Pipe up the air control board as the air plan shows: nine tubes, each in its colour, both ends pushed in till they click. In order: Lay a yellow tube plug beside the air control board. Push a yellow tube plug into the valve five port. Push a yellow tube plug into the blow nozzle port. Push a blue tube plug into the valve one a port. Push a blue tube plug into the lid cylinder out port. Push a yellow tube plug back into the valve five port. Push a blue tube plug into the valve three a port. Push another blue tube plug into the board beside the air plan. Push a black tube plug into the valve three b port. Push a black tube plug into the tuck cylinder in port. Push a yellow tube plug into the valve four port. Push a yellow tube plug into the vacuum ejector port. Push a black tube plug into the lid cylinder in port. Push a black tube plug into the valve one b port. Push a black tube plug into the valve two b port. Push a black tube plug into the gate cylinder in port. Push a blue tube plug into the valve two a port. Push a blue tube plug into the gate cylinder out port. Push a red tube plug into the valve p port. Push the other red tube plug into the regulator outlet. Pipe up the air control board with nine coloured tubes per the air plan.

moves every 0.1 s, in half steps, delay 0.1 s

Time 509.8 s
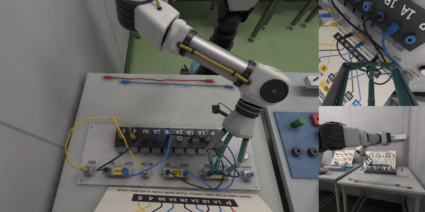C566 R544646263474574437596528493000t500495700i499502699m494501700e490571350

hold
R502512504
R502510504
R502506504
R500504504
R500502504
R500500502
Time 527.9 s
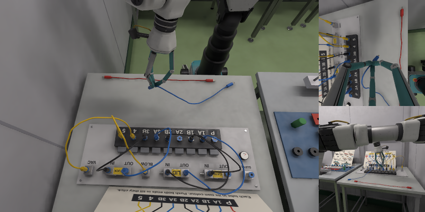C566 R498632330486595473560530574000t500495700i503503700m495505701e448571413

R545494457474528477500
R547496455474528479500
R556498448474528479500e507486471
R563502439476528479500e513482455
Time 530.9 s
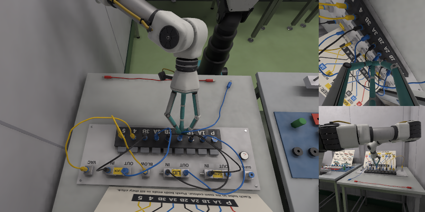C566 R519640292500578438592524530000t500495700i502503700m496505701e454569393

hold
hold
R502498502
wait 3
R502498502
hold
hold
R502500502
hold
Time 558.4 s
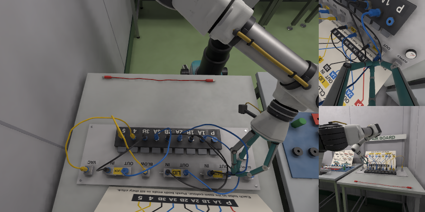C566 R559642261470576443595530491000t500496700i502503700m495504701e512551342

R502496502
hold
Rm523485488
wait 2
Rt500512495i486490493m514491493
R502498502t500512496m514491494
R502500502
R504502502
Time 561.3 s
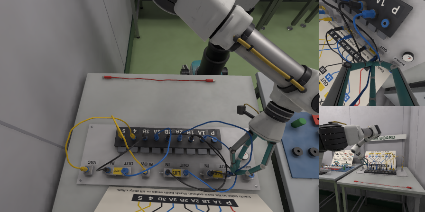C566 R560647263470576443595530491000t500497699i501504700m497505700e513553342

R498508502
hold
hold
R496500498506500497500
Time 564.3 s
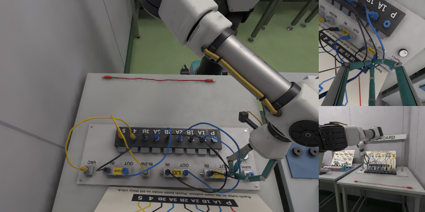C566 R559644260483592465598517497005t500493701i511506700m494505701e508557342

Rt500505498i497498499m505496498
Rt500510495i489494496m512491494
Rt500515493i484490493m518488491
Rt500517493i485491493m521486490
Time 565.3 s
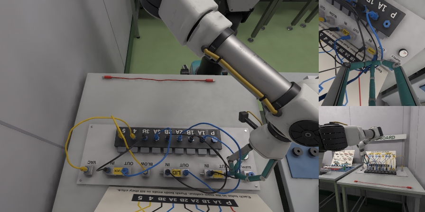C566 R559644260483592465598517497000t500494700i505503698m495505700e508557342

R501502508
R501504506
R502506504
R502508504
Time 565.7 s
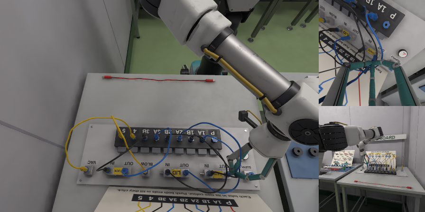C566 R559644261483592465598517497000t500494700i505503697m495505700e508557343

R502510504
R502510504
R500510504
R500512502
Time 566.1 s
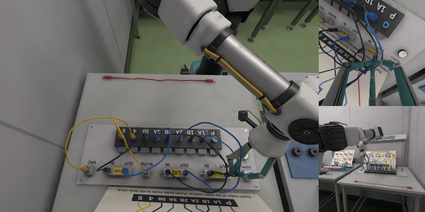C566 R559645261483592465598517497000t500495700i505504697m498504699e508557343

R500514502
R502516502
R502516504
R500518504
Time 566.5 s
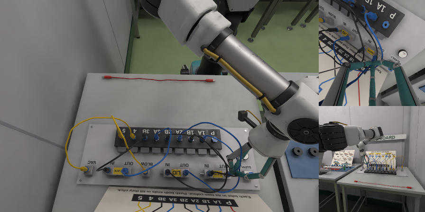C566 R559645261483592464598517497000t500495699i505504697m498504699e508557342

R500520504
R500522504
R500524504
R500526504
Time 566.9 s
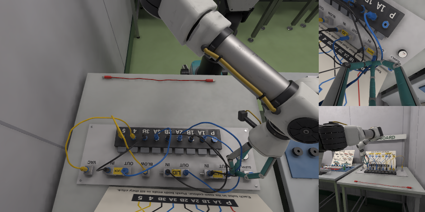C566 R559645261483592464598517496000t500495699i505504697m498504699e508558342

R500500500500500500500m523484488
Rt500522491
R500494502502500500500
hold
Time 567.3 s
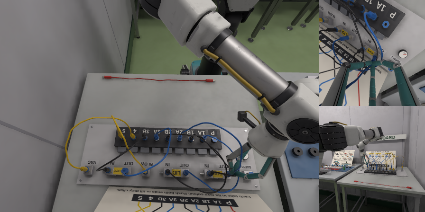C566 R559645261483592464598517496000t500495700i505504697m499504699e508558343

hold
hold
R502498504
R502496504
R502492504
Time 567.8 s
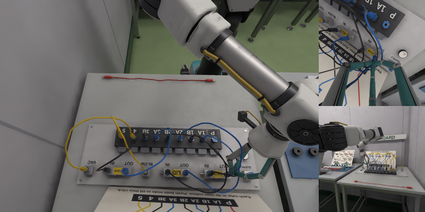C566 R559645261483592465598517497000t500495700i505504697m499504699e508557343

R502490502
R502488502
R502488502
R502486504
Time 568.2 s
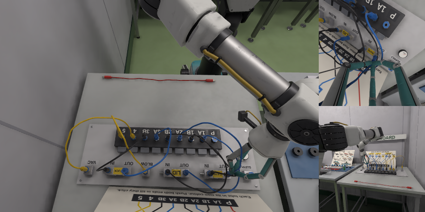C566 R559644261483592465598517497000t500495700i505504697m499504699e508557343

R502498504
R502498504
hold
hold
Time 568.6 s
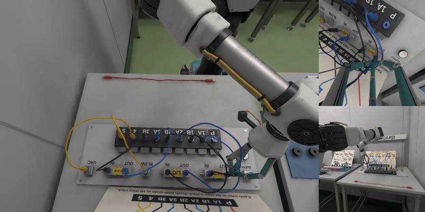C566 R559645261483592465598517497000t500495700i505504697m499504699e507557343

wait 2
Rt500520491i482488491m521485488
R502498504t500510495i491493496m510491494
Rt500496499i503500501m495499499
R503500506t500490500i509504502m487504501
R505496509t500490500i510506502m486505501
R505492511t500492500m489504501
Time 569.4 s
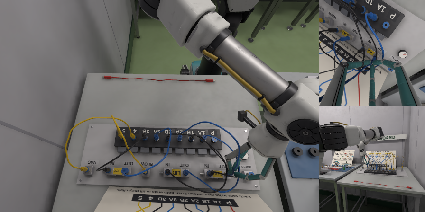C566 R559645261483592465598517497011t500487699i510506699m490506699e507557343

R505490511t500498500i502501501m497501500
R505488511m501500500
R507486511
R507486509t500501500
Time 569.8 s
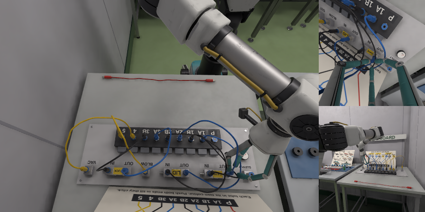C566 R560643263483592465598517497021t500483699i514508700m485508700e507556343

R505486509
R505486509
R505484511
R507484511
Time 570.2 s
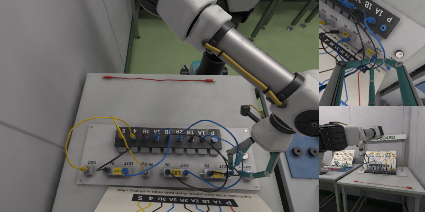C566 R560641264483592465598517497020t500484699i514508700m486508700e507555343

R507484511
R507486511
R505486511
R505486511
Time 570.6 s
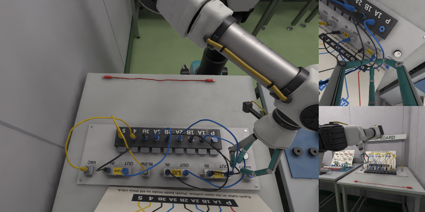C566 R561639266483592465598517497020t500484699i514508700m486508700e506554344

R505484509
R507484509
R507484509
R507486511
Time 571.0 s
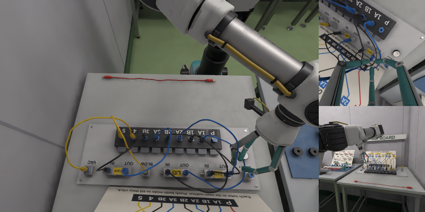C566 R561637267483592465598517497020t500484699i514508700m486508700e506553344

R507484511
R505484511
R505484509
R505484509
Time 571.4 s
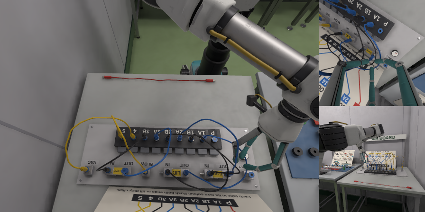C566 R562635268483592465598517497020t500484699i514508700m486508700e506552345

R507486509
R507486509
R507486509
R507486509
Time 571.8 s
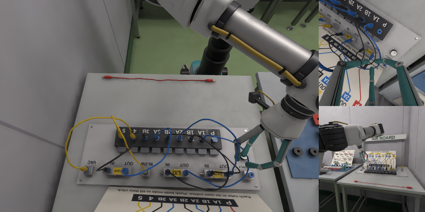C566 R563633269483592465598517497020t500484699i514508700m486508700e506551345

R507484509
R507484509
R505484509
R505488509
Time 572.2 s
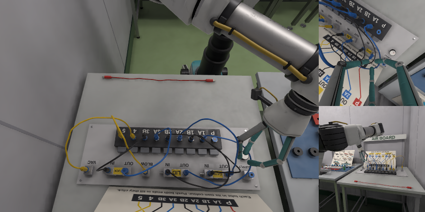C566 R564631270483592465598517497020t500484699i514508700m486508700e506550345

hold
hold
hold
R513488512
R527478525502502498500m501500500
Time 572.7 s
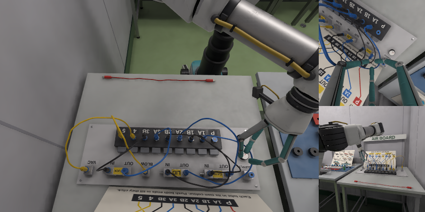C566 R564630271483592465598517497020t500484699i514508700m486508700e506549345

R543466545502504496500
R551462560503506494500i499500499
R544466576505508491500
R533474584508512487500e478484516
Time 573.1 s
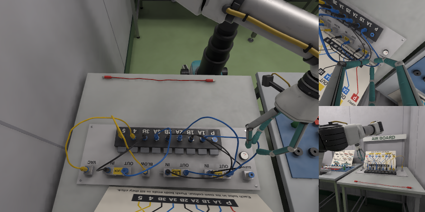C566 R571625280484593467599515494019t500484699i516502699m486508700e507546346

R519482595512518479500i497507500
R512490602515522474500i497511501
R508492608518526468500i498514501
R506494609518526466500i501518502
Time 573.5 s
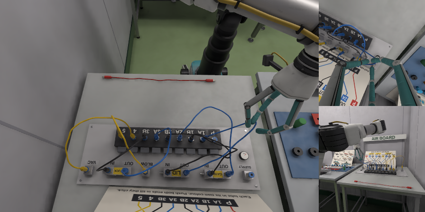C566 R571625293491596473599505485016t500484699i510496697m486508700e502545349

R506492607518526466500i505522503
R508492602518526466500i512524505e427524542
R513492594518524470500t500501500i519529507e434502547
R512492586517520472500i528532510e449452561
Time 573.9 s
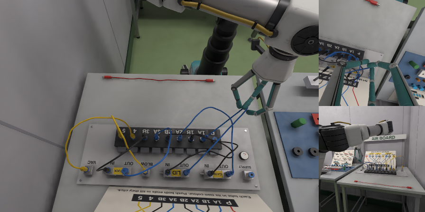C566 R569627310507598483594488468017t500484700i488494690m486508700e487549356

R510494584515518474500i538535512e456422571
R504494587516520470500i548536513m500499500e448426585
R495498594516524468500i556536514e433456589
R489504599518524466500i563534515m503497499e417496593
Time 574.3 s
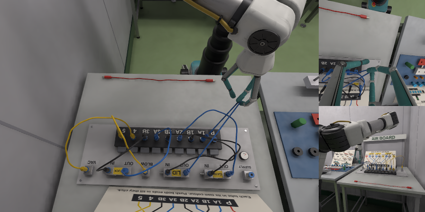C566 R566630320519598490586478454026t500484700i478502687m483512701e480538368

R484508601516524466500i567530516m505495499e409528594
R480512602516522466500i570528516m507492498e402556599
R478514604516520468500i576523517m509489497
R466524587514522469500i527501503m506493498
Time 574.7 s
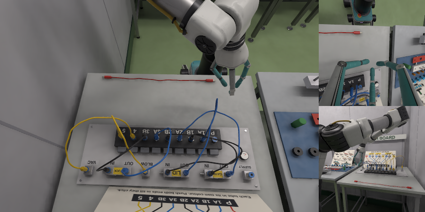C566 R563632336537593495574468440040t500484700i541528704m488507699e466542382

R450540565518526468500t500501500i500495496m500500501e404632620
R440546564518526468500i504502496m498502501e412650637
R437548575518526468500i504503497m499502500e426654652
R438552579518526470500i496498499
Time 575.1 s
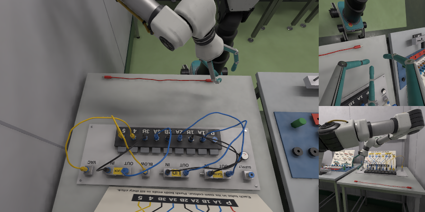C566 R556638345551586497559463428041t500485700i545525700m488507700e454558397

R443558574518526470500i490495499e467620663
R453564561518526470500i490494500e483586645
R466566546515524472500t500501500i490494500e493548612
R487570527512520479500i490494500e499516560
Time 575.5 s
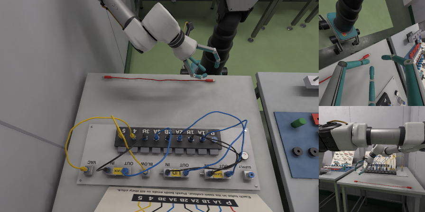C566 R548647357565576497540462417033t500485700i535520700m488507699e446579423

R505566511510514485500i489494500e498498516
R518556502505510491500i489494500e499492488
R520544502503506494500i489494500
R514524502i489494500
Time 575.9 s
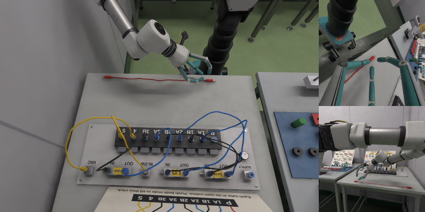C566 R548658359572569495530463412022t500486699i521512700m488507699e446581429

Rt500504499i497498499m505497499
Rt500499500i500500499m500500501
Rt500499500i498499500m499500500
hold
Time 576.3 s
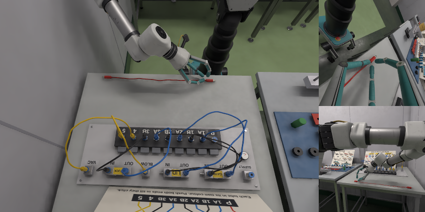C566 R549660359572569495529463412016t500486699i515508699m489507700e446580427

hold
hold
R502500502
R504504502
R504510502502502500500
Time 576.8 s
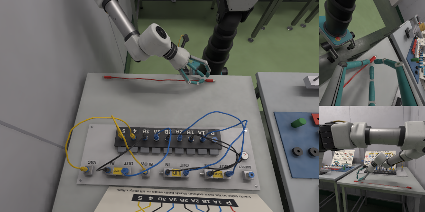C566 R549660359572569495529463412015t500486699i512507699m488507699e446580427

R504512504
R504512502
R504512502
R504512502
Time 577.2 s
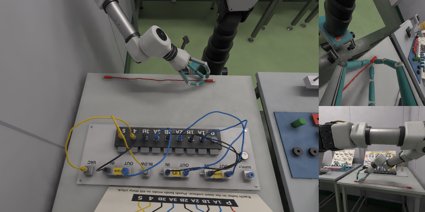C566 R550662359572569495528464411015t500486699i512507699m488507699e446580426

R502510502
R502506502
R502504500
hold
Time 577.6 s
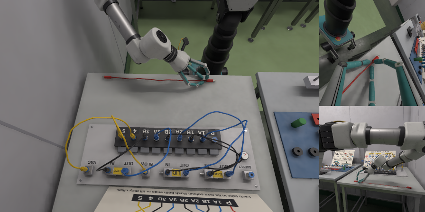C566 R550664359572569495528464411015t500486699i512507699m488507699e446580425

R502502502
R502502502
R502498502
Rm500500501
Rt500498501
hold
Rt500498501
hold
Rt500501501i498499500m503498500
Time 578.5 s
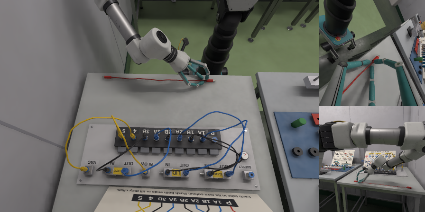C566 R550664359572569495528464411014t500487699i512507699m488507700e446580425

R502502502t500504500i496498500m505497500
R502504502t500505500i496498500
R502506502t500506500i496498500m505497500
R504504502t500505500i496498500m505497500
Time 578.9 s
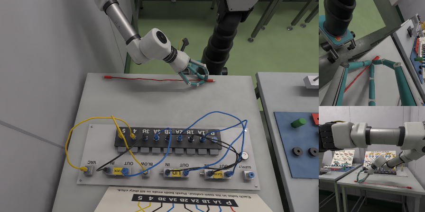C566 R550665359572569495528464411004t500492699i508505699m493505700e446580425

R504504502t500505500i496498500
R504506500500500500500t500505500i496497500m506495499
Rt500506500i495497500m502497499
Rt500503499i497498499m504495498
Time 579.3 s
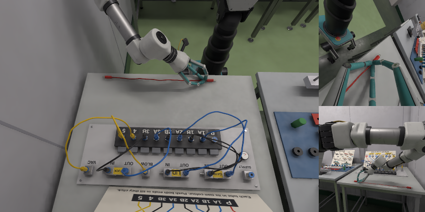C566 R550665359573569495528464411000t500496700i506504701m495506701e446580425

Rt500509496i489493495m513490494
Rt500510496i487491494m514488494
Rt500511496i487491494m515488493
Rt500512495i486490493m516487492
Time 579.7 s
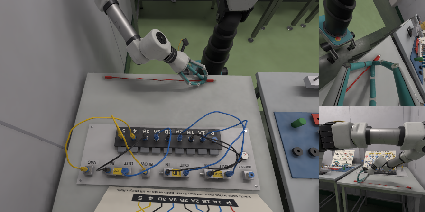C566 R550665359573569495528464411000t500496700i504504700m495506701e446580425

Rt500513495i484490493m518487492
Rt500515495i483489492m519486491
R502498502t500516494i482488491m520485490
R500488502t500517493i481487490m522484489
R500478502i479486489m523483488
R500470504t500518492m524483488e496492518
R502468504t500513495i486490493m516487492
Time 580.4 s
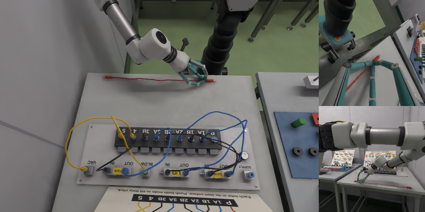C566 R549663359572569495528464411000t500496700i503503700m496505701e446580426

R502468504t500511496i489492495m514489494
R500468502
R500468502
R500472502
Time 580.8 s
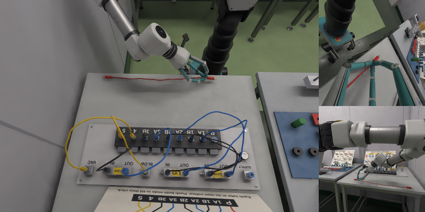C566 R549658359572569495528464411000t500496700i503503700m495505701e446579428

hold
hold
hold
hold
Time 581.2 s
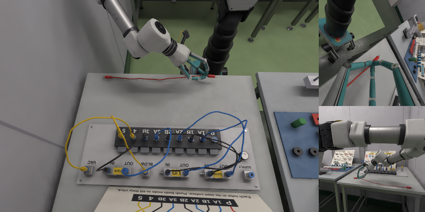C566 R549656359572569495528464411000t500496700i503503700m495505701e446579429

hold
R504492498496496504500
R507486493491492507500
R508478487486484513500
R508472483484480516500
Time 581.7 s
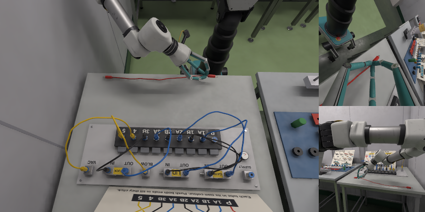C566 R549655359571570495531462413000t500496700i503503700m495505701e446579428

R510468479480476520500
R511466477477474522500
R511466475477472522500
R509466473477472524500
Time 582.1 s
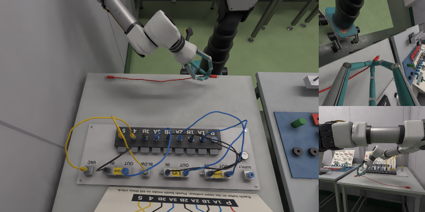C566 R550651355564577495547457423000t500496700i503503700m495505701e446578422

R509468473477472524500
R511470473475472523500
R511472475475472523500e507494457
R509474475475472523500
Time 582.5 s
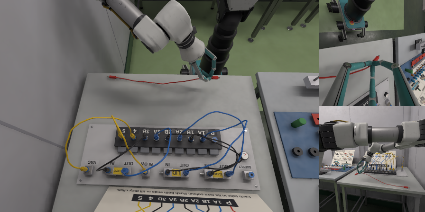C566 R551646350553585493566454440000t500496700i503503700m495505701e448575411

R507474473475472523500
R507476471475472523500
R509478473477472522500
R509482473477472524500
